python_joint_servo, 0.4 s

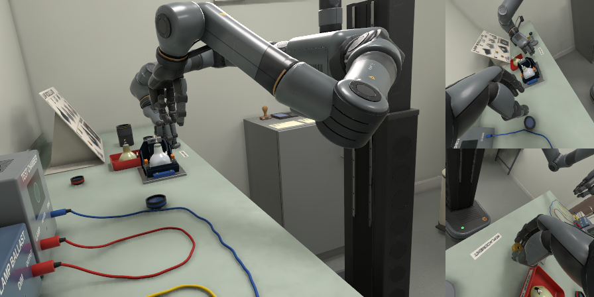R joints 76 77 -76 96 134 -75 -82, 526 -238 53, 0 0 -100, -32 95 0, 17, tips 17 29 123, 25 63 124, 6 61 124, -13 41 58. L joints 52 54 -22 114 92 -87 -11, 535 111 193, 0 0 -100, -31 95 0, 31, tips 16 -23 124, 26 -70 125, 6 -71 125, -13 -41 66. Torso joints 579. Base. Camera 637 889 322, -25 -93 -26, -95 28 -10
right.servo_j([1.319, 1.351, -1.319, 1.681, 2.339, -1.303, -1.425])
right.gripper.move(0.017)
right.move_thumb(0.017, 0.029, 0.123)
right.move_index(0.025, 0.063, 0.124)
right.move_middle(0.006, 0.061, 0.124)
right.move_ring(-0.013, 0.041, 0.058)
left.servo_j([0.902, 0.945, -0.382, 1.986, 1.614, -1.524, -0.192])
left.gripper.move(0.031)
left.move_thumb(0.016, -0.023, 0.124)
left.move_index(0.026, -0.070, 0.125)
left.move_middle(0.006, -0.071, 0.125)
left.move_ring(-0.013, -0.041, 0.066)
torso.move(0.579)
base.move(0.000, 0.000, 0.000)

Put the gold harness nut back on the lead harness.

right.servo_j([1.441, 1.281, -1.284, 1.590, 2.389, -1.495, -1.459])
right.gripper.move(0.002)
right.move_thumb(0.019, 0.045, 0.119)
right.move_index(0.024, 0.055, 0.122)
right.move_middle(0.006, 0.053, 0.121)
right.move_ring(-0.013, 0.042, 0.057)
left.servo_j([0.902, 0.945, -0.382, 1.985, 1.614, -1.524, -0.192])
left.move_thumb(0.016, -0.024, 0.124)
left.move_middle(0.006, -0.071, 0.124)
